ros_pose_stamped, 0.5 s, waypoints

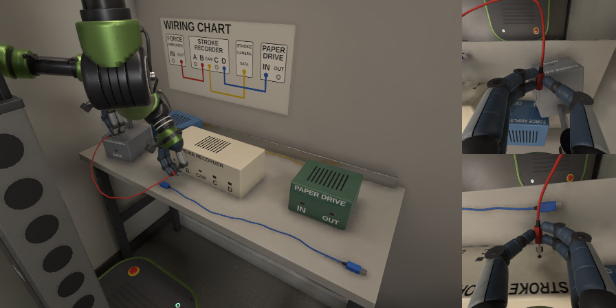R 268 -97 54, 0 1 -100, -2 100 1, 7, tips 0 -13 144, 12 12 146, -12 10 146. L 245 155 133, 0 0 -100, 9 100 0, 6, tips 0 13 144, 12 -10 145, -12 -10 145. Base. Camera -225 -684 561, 69 50 -52, 58 -82 -2
right_pose: {position: {x: 0.2680, y: -0.0971, z: 0.0540}, orientation: {x: -0.012, y: 1.000, z: 0.003, w: 0.000}}
right_gripper: {position: 0.0070}
right_thumb: {thumb_x: 0.0000, thumb_y: -0.0131, thumb_z: 0.1441}
right_index: {index_x: 0.0115, index_y: 0.0117, index_z: 0.1460}
right_middle: {middle_x: -0.0115, middle_y: 0.0102, middle_z: 0.1462}
left_pose: {position: {x: 0.2445, y: 0.1555, z: 0.1334}, orientation: {x: 0.047, y: 0.999, z: 0.001, w: 0.001}}
left_gripper: {position: 0.0064}
left_thumb: {thumb_x: 0.0000, thumb_y: 0.0134, thumb_z: 0.1440}
left_index: {index_x: 0.0115, index_y: -0.0100, index_z: 0.1451}
left_middle: {middle_x: -0.0115, middle_y: -0.0102, middle_z: 0.1452}
base: {forward: 0.0000, left: 0.0000, turn_left: 0.000}

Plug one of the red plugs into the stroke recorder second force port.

right_pose: {position: {x: 0.2805, y: -0.0976, z: 0.0545}, orientation: {x: -0.016, y: 1.000, z: -0.002, w: 0.003}}
right_gripper: {position: 0.0000}
right_thumb: {thumb_x: 0.0000, thumb_y: 0.0080, thumb_z: 0.1341}
right_index: {index_x: 0.0115, index_y: -0.0072, index_z: 0.1371}
right_middle: {middle_x: -0.0115, middle_y: -0.0096, middle_z: 0.1363}
left_pose: {position: {x: 0.2446, y: 0.1556, z: 0.1334}, orientation: {x: 0.047, y: 0.999, z: 0.001, w: 0.001}}
left_gripper: {position: 0.0000}
left_thumb: {thumb_x: 0.0000, thumb_y: -0.0110, thumb_z: 0.1317}
left_index: {index_x: 0.0115, index_y: 0.0131, index_z: 0.1330}
left_middle: {middle_x: -0.0115, middle_y: 0.0129, middle_z: 0.1325}
base: {forward: 0.0000, left: -0.0001, turn_left: 0.000}
